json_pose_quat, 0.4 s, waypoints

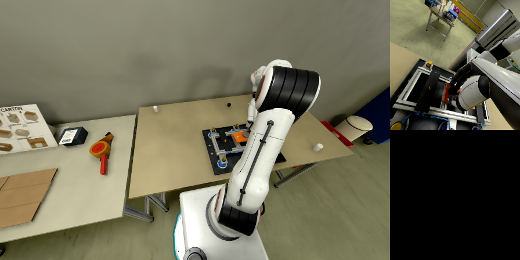R 413 -287 136, 0 0 -100, -98 22 0, 25, tips 21 43 177, 34 89 178, 9 90 178, -14 57 83, -31 58 75. Base. Camera 16 141 726, 62 -12 -78, -19 -98 0
{"arm": {"position": [0.413, -0.287, 0.136], "rotation": [0.000, 0.626, -0.780, 0.001], "gripper": 0.025, "thumb": [0.021, 0.043, 0.177], "index": [0.034, 0.089, 0.178], "middle": [0.009, 0.090, 0.178], "ring": [-0.014, 0.057, 0.083], "little": [-0.031, 0.058, 0.075]}, "base": [0.000, 0.000, 0.000]}

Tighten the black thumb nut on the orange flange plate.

{"arm": {"position": [0.413, -0.286, 0.137], "rotation": [0.001, 0.875, -0.485, 0.001], "gripper": 0.035, "thumb": [0.021, 0.038, 0.177], "index": [0.034, 0.094, 0.178], "middle": [0.009, 0.096, 0.178], "ring": [-0.014, 0.057, 0.089], "little": [-0.030, 0.055, 0.080]}}
